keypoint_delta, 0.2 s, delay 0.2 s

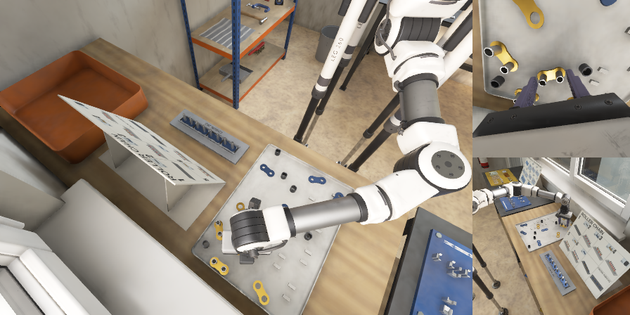R 26 644 93, 0 100 0, 100 0 -1, 58. Base. Camera 1473, 0 86 51, 100 0 0

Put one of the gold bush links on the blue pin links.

R500502500541500498461500499 B500500500
